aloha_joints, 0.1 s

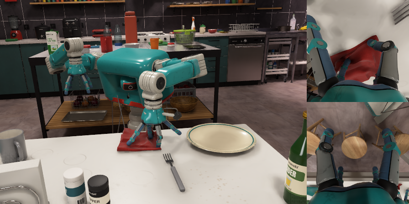R joints 104 22 -49 85 91 -115 -4, 447 9 102, 0 0 -100, 0 100 0, 126, tips 0 -73 123, 72 0 123, 0 72 123, -72 0 123. L joints 95 85 -84 68 -75 88 62, 537 551 13, 0 0 -100, 52 85 0, 61, tips 0 37 123, 97 0 108, 0 -37 122, -92 0 112. Torso joints 185. Camera 1182 1079 426, -74 -60 -31, -62 78 -3
[1.659, 1.491, -1.470, 1.192, -1.314, 1.531, 1.073, 0.49, 0.000, 0.037, 0.123, 0.097, 0.000, 0.108, 0.000, -0.037, 0.122, -0.092, 0.000, 0.112, 1.822, 0.379, -0.854, 1.490, 1.587, -2.003, -0.071, 1.00, 0.000, -0.073, 0.123, 0.072, 0.000, 0.123, 0.000, 0.072, 0.123, -0.072, 0.000, 0.123, 0.185]

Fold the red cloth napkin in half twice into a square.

[1.657, 1.488, -1.472, 1.188, -1.313, 1.531, 1.070, 0.56, 0.000, 0.039, 0.123, 0.096, 0.000, 0.109, 0.000, -0.040, 0.123, -0.095, 0.000, 0.109, 1.823, 0.379, -0.855, 1.488, 1.587, -2.003, -0.072, 1.00, 0.000, -0.073, 0.123, 0.072, 0.000, 0.123, 0.000, 0.072, 0.123, -0.072, 0.000, 0.123, 0.185]
